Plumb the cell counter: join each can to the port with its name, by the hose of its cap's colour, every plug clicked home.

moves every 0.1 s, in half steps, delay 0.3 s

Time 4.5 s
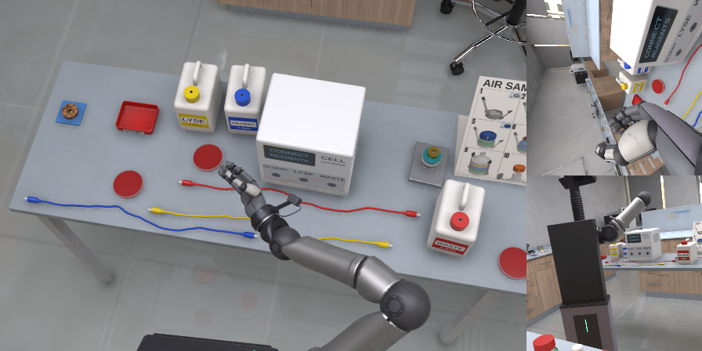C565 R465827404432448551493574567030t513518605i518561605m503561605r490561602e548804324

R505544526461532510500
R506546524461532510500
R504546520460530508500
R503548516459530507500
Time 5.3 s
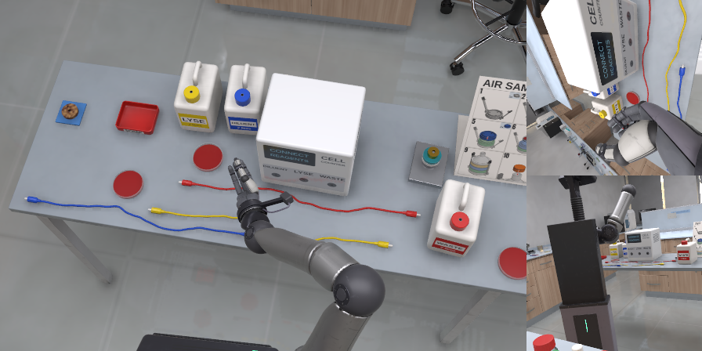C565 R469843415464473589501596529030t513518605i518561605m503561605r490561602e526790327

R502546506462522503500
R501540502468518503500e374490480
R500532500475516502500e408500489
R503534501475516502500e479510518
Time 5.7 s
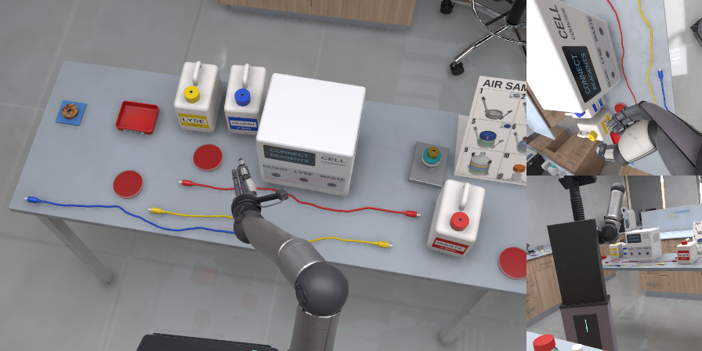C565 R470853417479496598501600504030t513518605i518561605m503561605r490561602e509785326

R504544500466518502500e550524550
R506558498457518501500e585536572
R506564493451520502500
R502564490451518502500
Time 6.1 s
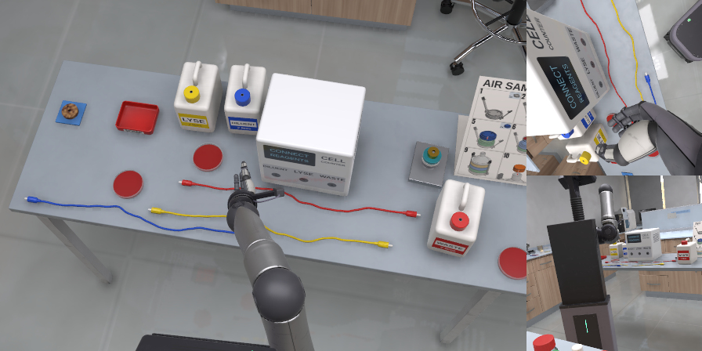C565 R471860418489512599499599487030t513518605i518561605m503561605r490561602e493784324

R499562487452518501500
R496560486452518501500
R495558483452516501500
R492558482452516499500
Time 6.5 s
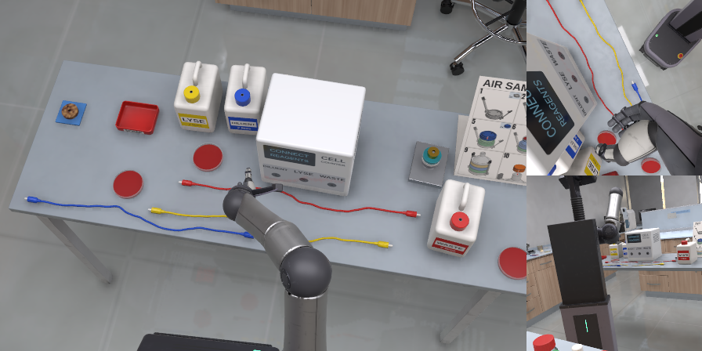C565 R472871418500538593496593462030t513518605i518561605m503561605r490561602e505791336

R491558478452514499500
R487558475452512499500
R485556470452510499500
R482556462452510499500
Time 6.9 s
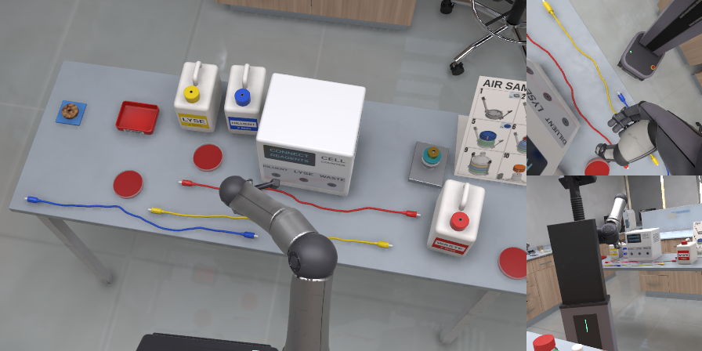C565 R472882415508562578491579439030t513518605i518561605m503561605r490561602e508800346

R477556457452508499500
R477554456452506499500e485570537
R477548457454504500500e488572533
R480540463461502499500e492566527
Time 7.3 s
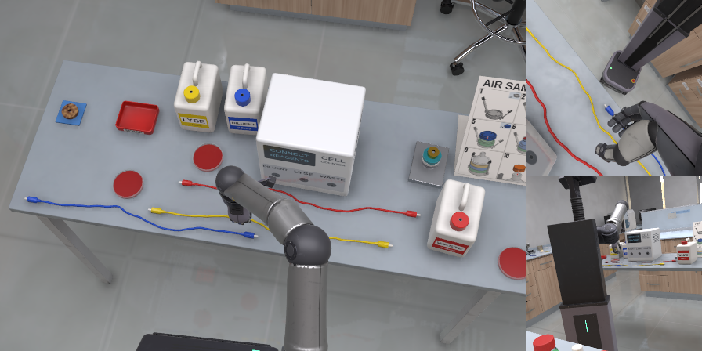C565 R470892409513581557486558420030t513518605i518561605m503561605r490561602e505810354

R486530471471502499500e493550518
R490520481482502499500e495536513
R495510489491502499500
hold
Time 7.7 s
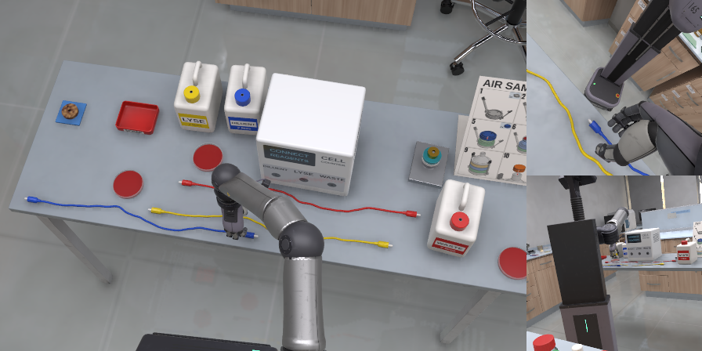C565 R466901402515593532484534407030t513518605i518561605m503561605r490561602e503821359

hold
hold
hold
hold
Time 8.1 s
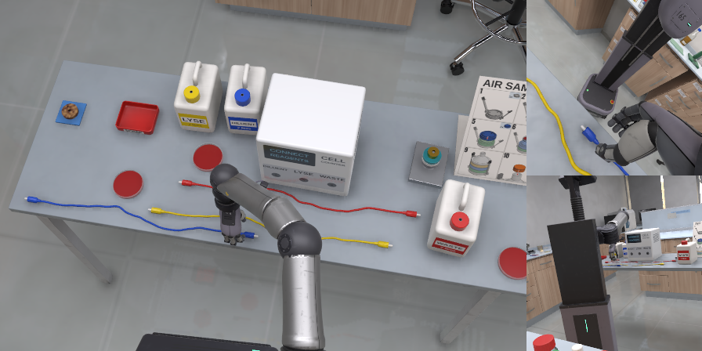C565 R465904399516596524483527405030t513518605i518561605m503561605r490561602e502826361

R497498497
R497496497
hold
hold
R498498496
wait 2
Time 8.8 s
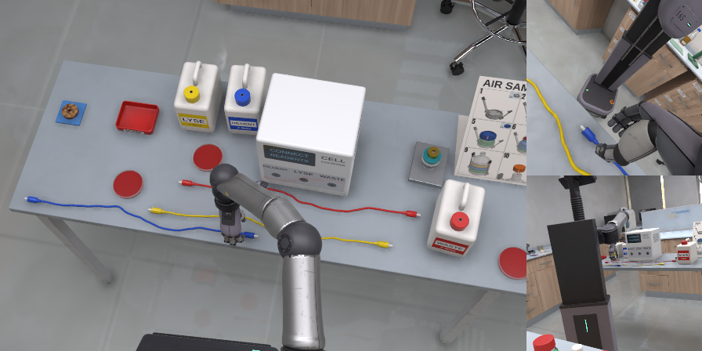C565 R465904399515596524483527405030t513518605i518561605m503561605r490561602e502826361

R501506502494500501500
R504516505485500500500e493540509
R507530506474502500500e485568515
R511540506468504501500
R513544505465504500500
R512544503467504499500
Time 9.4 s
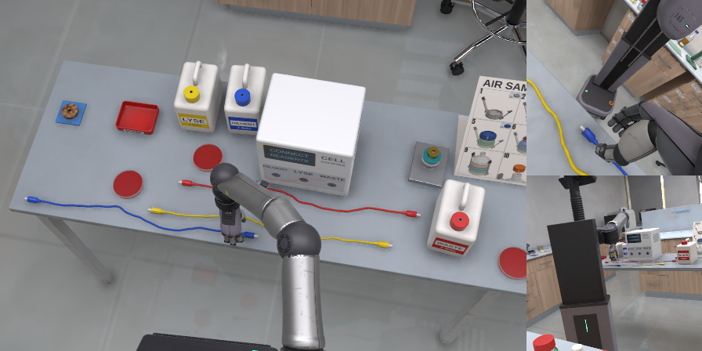C565 R465905399515597521483524404030t513518605i518561605m503561605r490561602e501828362

R508542503472502501500
R505540502480502500500
R503534501489500500500
R502528499496500500500
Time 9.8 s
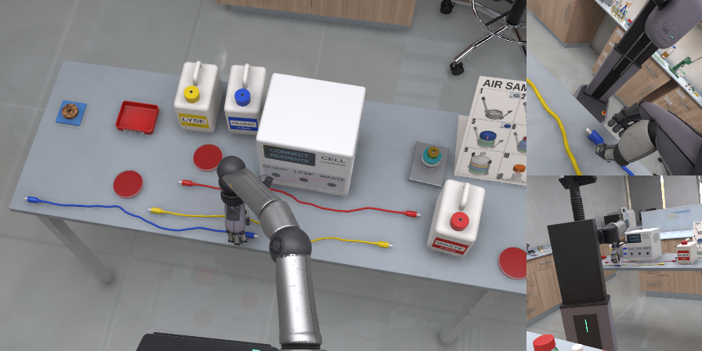C565 R467912400515599502481505402030t513518605i518561605m503561605r490561602e496843364

R499516498
R499508498
hold
hold
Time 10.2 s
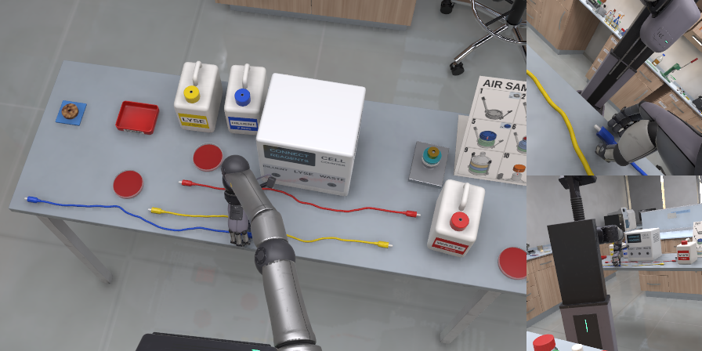C565 R468918401515599492481495402030t513518605i518561605m503561605r490561602e488856362

Rt499499500
Rt499505500i500495500m500495500r500495500
hold
Rr500495500
Rt500506500i500495500m500495500r500495500
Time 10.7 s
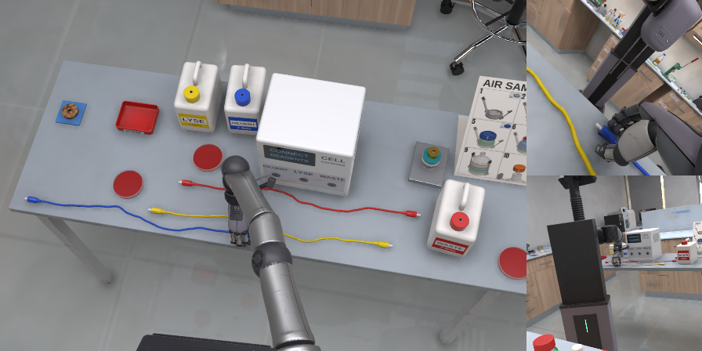C565 R468919401515599493481496402029t513519604i518561605m503561605r490561602e487857362

Ri500495500m500495500r500495500
Rt500506499i500495500m500495500r500495500
Rt500508499i500495500m500495500r500495500
Ri500495500m500495500r500495500
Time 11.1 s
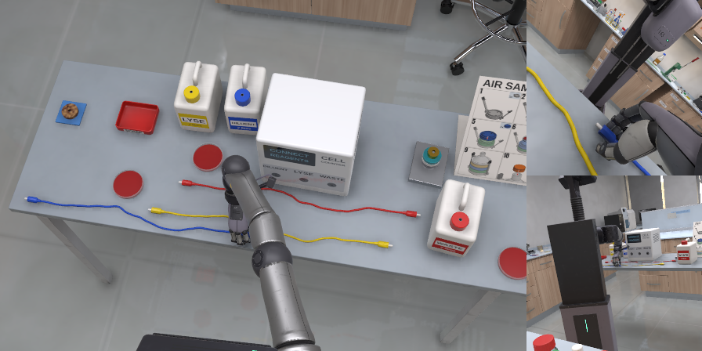C565 R468919401515599493481496402021t513521605i518555605m503555605r490555602e487857362

Ri500495500m500495500r500495500
Ri500498499m500499500r500495500
Rt500511497i500495498m500499499
Rt501519493i499492496m500497498
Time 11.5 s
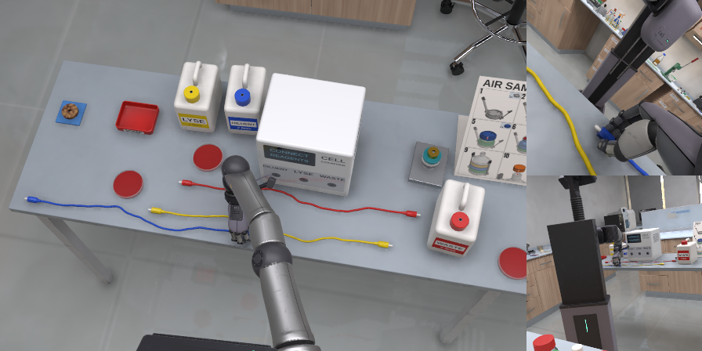C565 R468919401515599493481496402012t513524605i518550606m503550605r490549602e487857362

Rt501520493i499491496m500496498
R498502496t501520493i499489496m500494498r500497499
R498500496
hold
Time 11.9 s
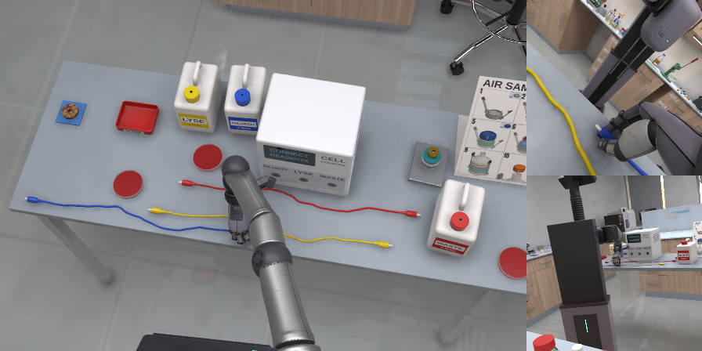C565 R468919401515599492481495402010t513526604i517549605m503549605r490545602e487857362

R499492498r501497499
R497480499
R497462499t501517494i500490496m501496498
R497448497t500514496i500491497m501496499r500498499
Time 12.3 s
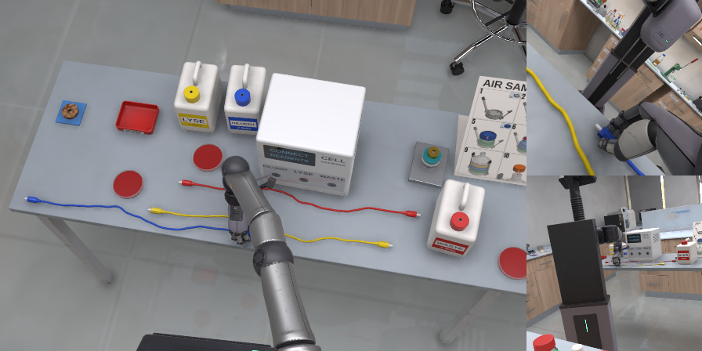C565 R468919400515599492481495402010t514526604i517549605m503548605r489544602e487857362

R498444496
R499452498
R499466498m500496498
hold
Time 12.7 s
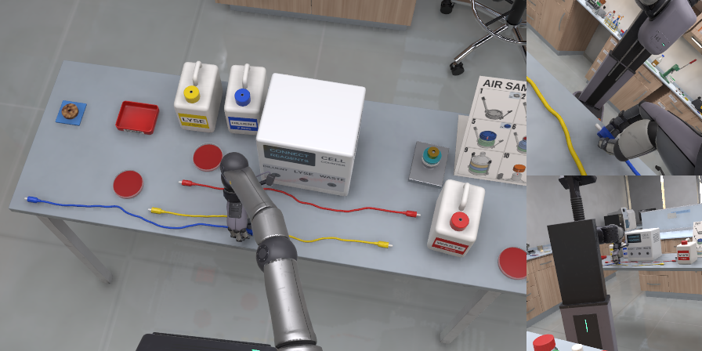C565 R468913401515599492481495402010t514526605i517549605m504549605r490544602e489852363

hold
hold
hold
R502498499500494496500t500518494i500490496m500495498
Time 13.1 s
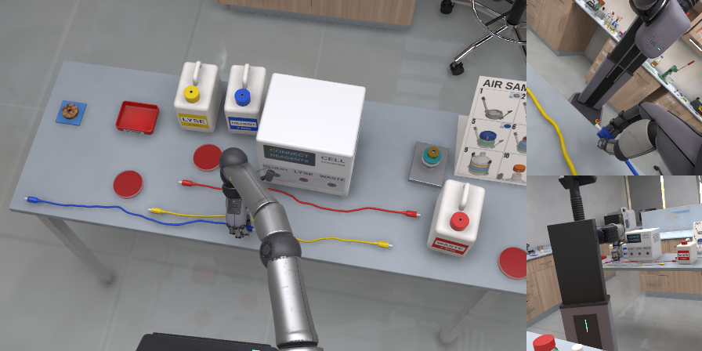C565 R468908401515599492481495402010t514526605i517549605m504548605r490543602e492847364

R503496501501486493500i500489496
R502496504503474488500
R500494504504466483500
R502492506505460481500
R505492507504458479500
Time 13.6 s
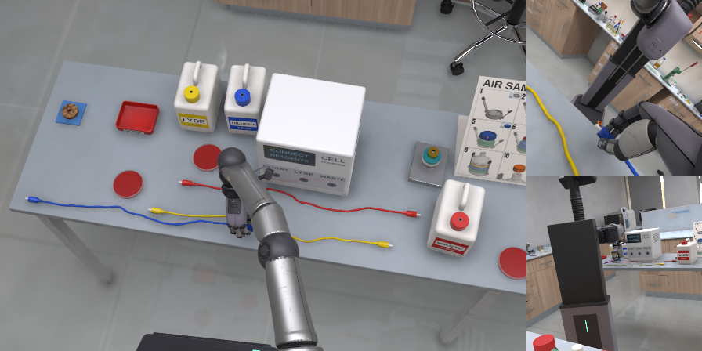C565 R469908401518598493485496401010t514526605i518549605m503548605r490543602e490848363

R508490509505456481500
R509490511505456481500
R510486513503456481500
R510484513502456484500
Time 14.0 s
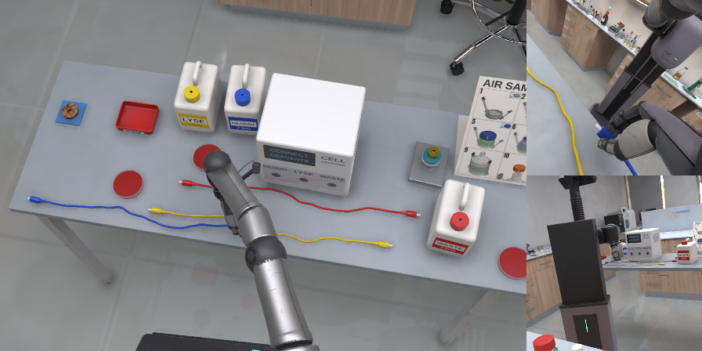C565 R470907403529596501508499400010t514526605i518549605m503548605r490543602e484849362

R513480514500454485500
R515478515501454487500
R516478517498454490500
R517478519497454493500
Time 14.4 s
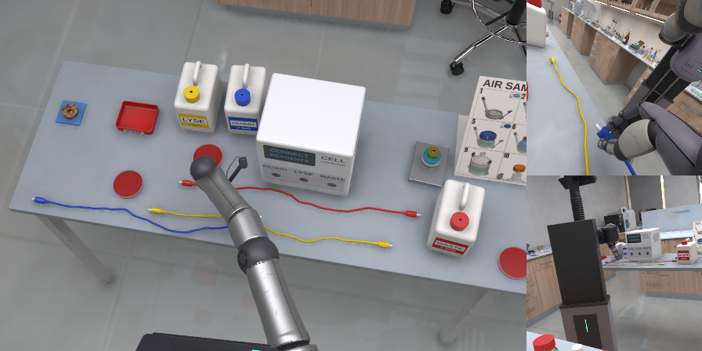C565 R472905405537592511533498406010t514526605i518549605m503548605r490543602e480847361

R519482518494454496500
R518482516490454498500
R519484514489454500500
R521486513487454501500
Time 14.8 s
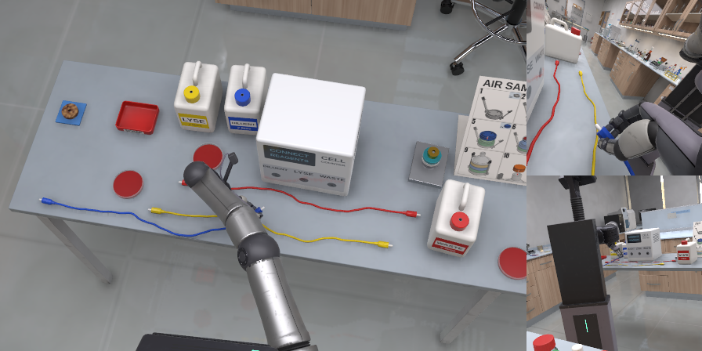C565 R475901409538590520557494418010t514526605i518549605m503548605r490543602e480841361

R522490510486454504500
R522494510483456505500
R518496507482456508500
R518498506480458509500
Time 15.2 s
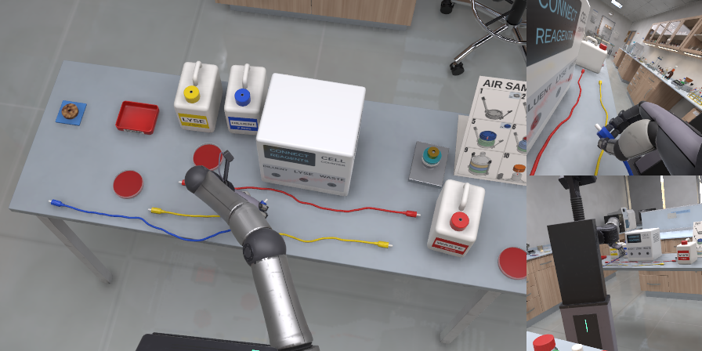C565 R478899412532592524577489437010t514526605i518549605m503548605r490543602e484834361

R516504502478458509500
R518508501478462509500
R518512506479466511500
R516514513482472510500
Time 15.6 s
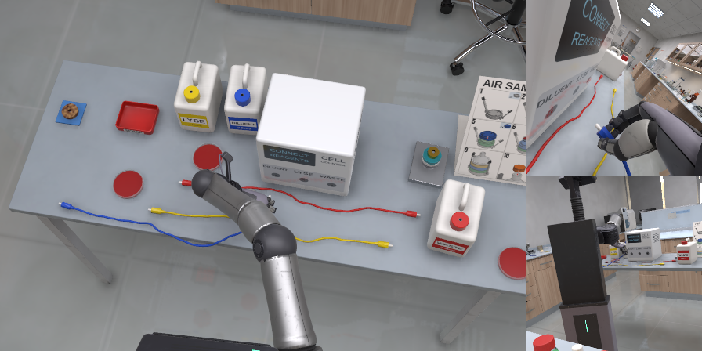C565 R481899414522595520591487460010t514526605i518549605m503548605r490543602e489829361

R515514520488480507500
R511516526
R506510519498496501500
R502504510
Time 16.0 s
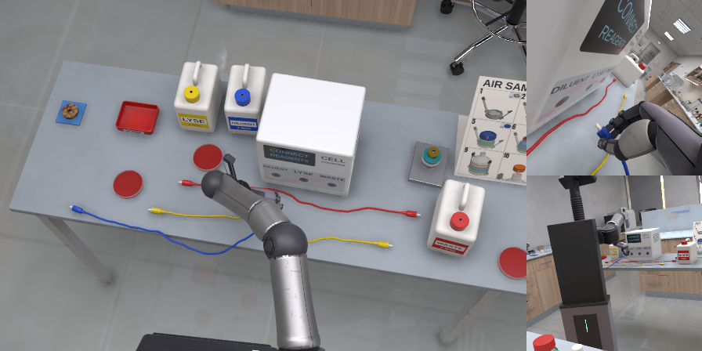C565 R484901415513598512597489480010t514526605i518549605m503548605r490543602e495827361

hold
hold
hold
hold
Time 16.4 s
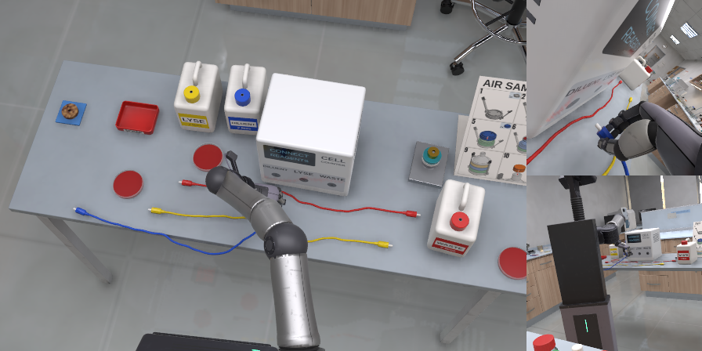C565 R485903418512599510598490483010t514526605i518549605m503548605r490543602e495830362

hold
hold
hold
hold
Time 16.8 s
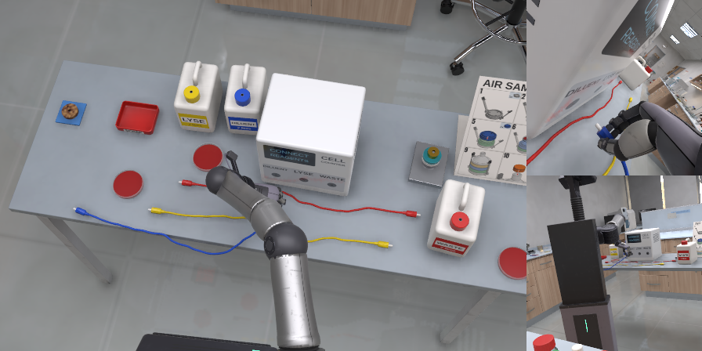C565 R485903418512599511598490483010t514526605i518549605m503548605r490543602e495830362

hold
hold
hold
R501498517498498501500
R504498535498494501500
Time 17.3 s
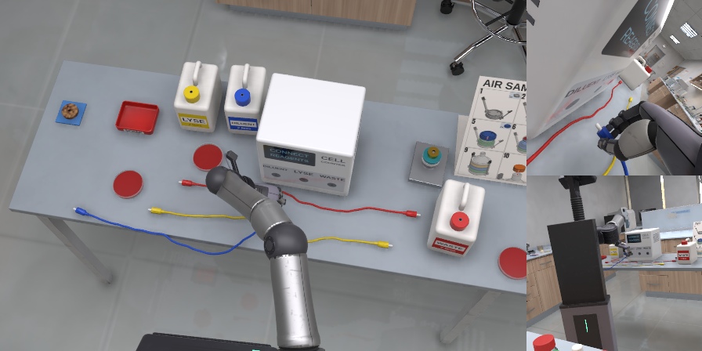C565 R485903418512599511598490483010t514526605i518549605m503548605r490543602e495830362

R504498550496492500500
R503500553496492500500t501520493i499488496
R504500544t501523491i499487495m500494497r500498499
R503500532500496500500t501525490i499485494m500493497
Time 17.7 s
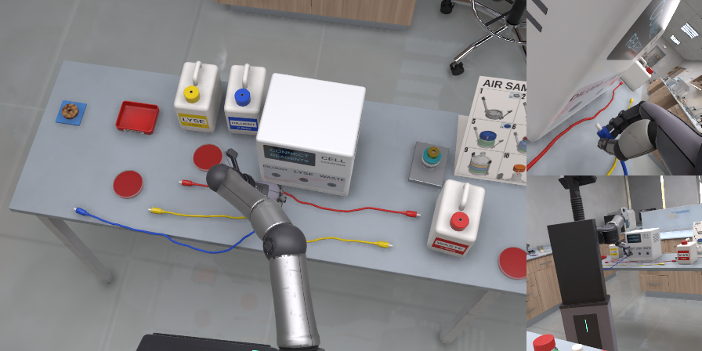C565 R486903421511599510598490484010t514526605i518549605m503548605r490543602e494831362

R504498520t501524490
R502498514t501521492i500487495m501494497
Rt500518494i500488496m501495498
hold
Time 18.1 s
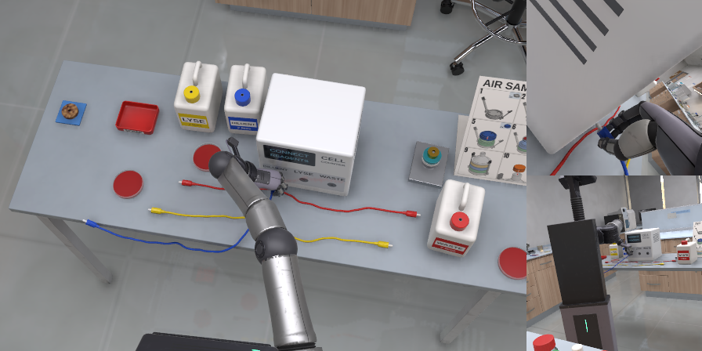C565 R487903429511599508599490488009t514527605i517549606m503548605r489543602e489840363

Rt501520494m500494498
Rt501522492i498486495m500493497
Rt501525491i498485494m500492497
Rt502526489i498484493
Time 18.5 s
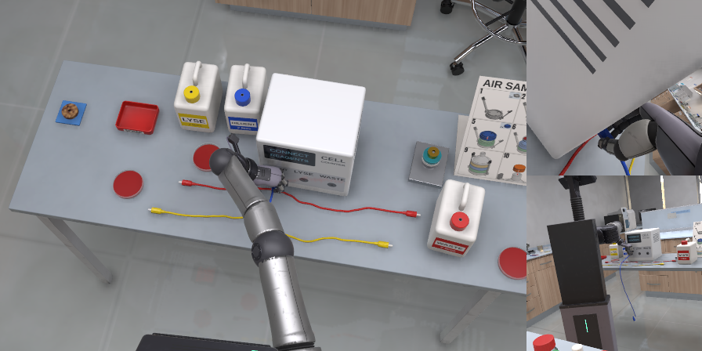C565 R487903431511599508599490489010t514526605i519549606m504548605r489543602e488842363

hold
R501496502t502525490i500484494
R501496508t501519493i502488496m501494497
R504496514t501520493i501487496m501493497
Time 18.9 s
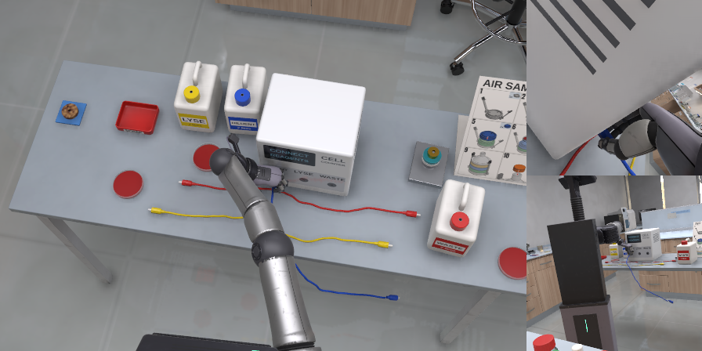C565 R487903431511599509599490489009t513527605i517549606m503548606r489543601e488842363

R503498518t502523492i500485495m501492497
R503500516t502525490i499484493m501491496
R504502515t504527490i499483493
Rt505527489m501491496
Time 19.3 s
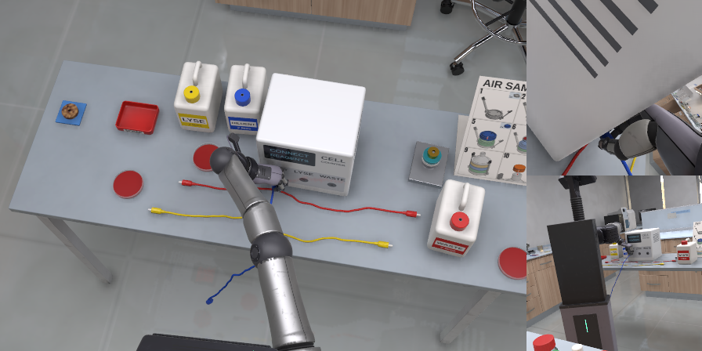C565 R487903432511599508599490489010t513526605i518549606m503548606r489542601e486844363

R503500512
R501498508
R501498508e476538491
R503500507e471548488
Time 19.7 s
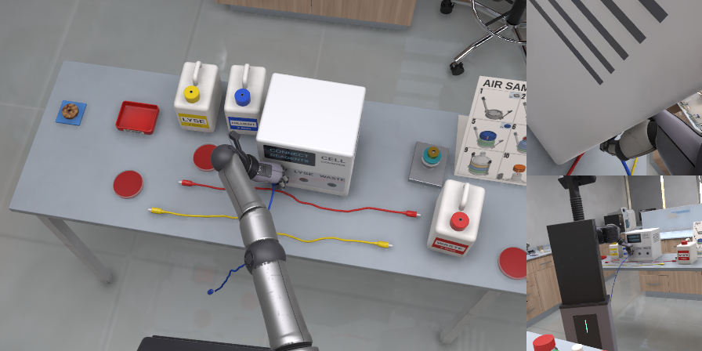C565 R488903433511599508599490488009t509526605i514548606m503548606r489542601e483850362

Re474542489
hold
hold
hold
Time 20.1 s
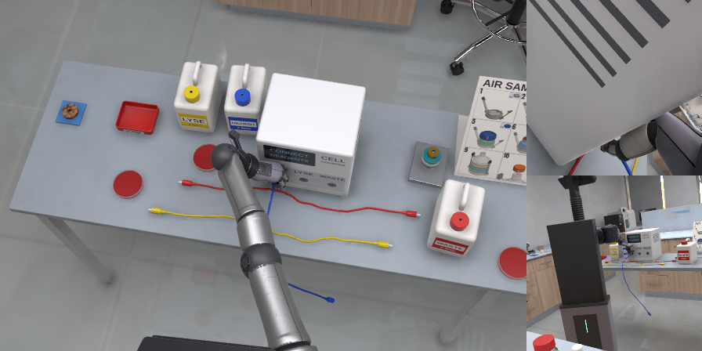C565 R488903433511599508599490488009t508526605i513548606m504548606r489542601e480855360

hold
hold
R500500504
R499500503
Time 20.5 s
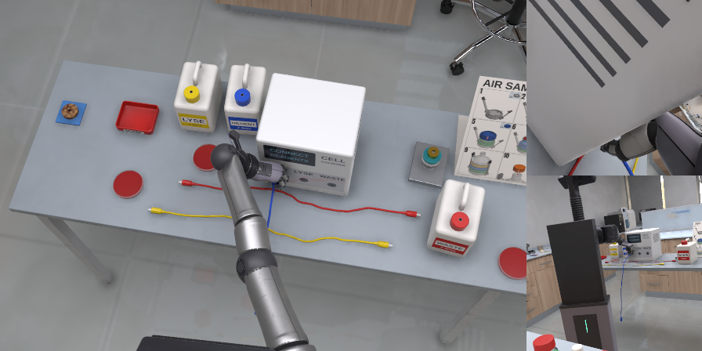C565 R488903433511599508599490488009t508526605i513548606m504548606r489542601e478857360

R498500501
R498500501500500500500
hold
hold
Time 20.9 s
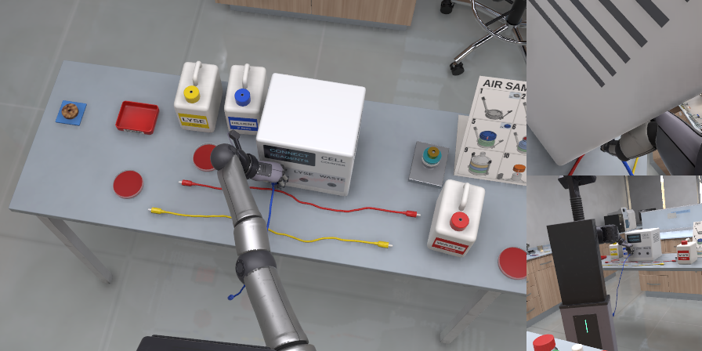C565 R487903433511599508599490488009t508526605i513549606m504548606r489542601e477859359

hold
hold
hold
hold
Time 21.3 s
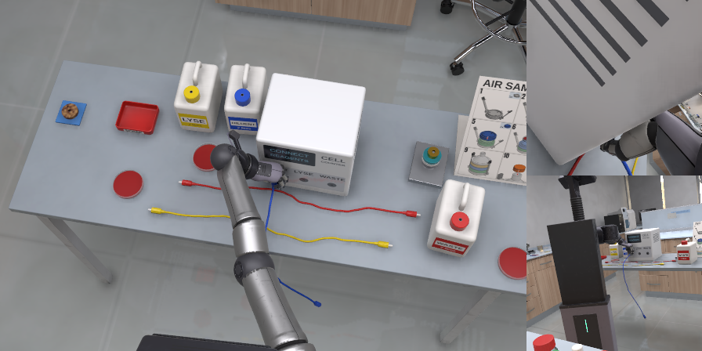C565 R487903433511599508599490488009t509526605i513549606m504548606r489542601e477860359

hold
Rt505527489
hold
hold
